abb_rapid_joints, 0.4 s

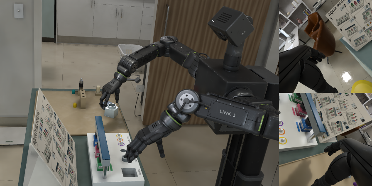R joints 115 83 -124 123 77 -44 8, 455 -295 148, 5 -7 -100, 82 58 0, 78, tips 12 -6 105, 20 85 106, 5 85 105, -8 34 55, -18 33 50. L joints -3 105 15 123 86 -62 42, 453 343 290, 0 0 -100, -100 0 0, 81, tips 13 10 103, 18 -89 104, 3 -90 105, -11 -90 102, -24 -88 86. Torso joints 784. Base. Camera 709 1143 836, -24 -89 -39, -97 21 11
T_ROB_R: MoveAbsJ [114.9,82.5,-124.3,123.4,77.1,-44.0,8.3], vmax, fine, tool0;
T_ROB_R: g_MoveTo 78.0;
T_ROB_R: Set_thumb [12.2,-5.7,104.7];
T_ROB_R: Set_index [20.2,84.7,105.7];
T_ROB_R: Set_middle [5.5,84.9,105.0];
T_ROB_R: Set_ring [-8.2,34.1,55.3];
T_ROB_R: Set_little [-18.0,33.0,50.1];
T_ROB_L: MoveAbsJ [-3.0,105.0,15.3,123.3,85.7,-62.3,41.5], vmax, fine, tool0;
T_ROB_L: g_MoveTo 80.6;
T_ROB_L: Set_thumb [12.6,10.3,103.3];
T_ROB_L: Set_index [17.7,-89.0,104.3];
T_ROB_L: Set_middle [3.3,-89.5,105.3];
T_ROB_L: Set_ring [-10.6,-90.1,102.1];
T_ROB_L: Set_little [-23.7,-87.9,85.7];
Set_torso [784.0];
Set_base [0.0,0.0,0.0];

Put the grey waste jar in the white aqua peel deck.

T_ROB_R: MoveAbsJ [112.7,93.5,-122.6,105.4,112.0,-51.9,-48.7], vmax, fine, tool0;
T_ROB_R: g_MoveTo 77.5;
T_ROB_R: Set_thumb [12.2,-5.2,104.7];
T_ROB_R: Set_middle [5.1,84.6,105.4];
T_ROB_R: Set_little [-17.8,33.1,50.2];
T_ROB_L: MoveAbsJ [-3.3,105.2,15.4,123.2,85.7,-62.2,41.6], vmax, fine, tool0;
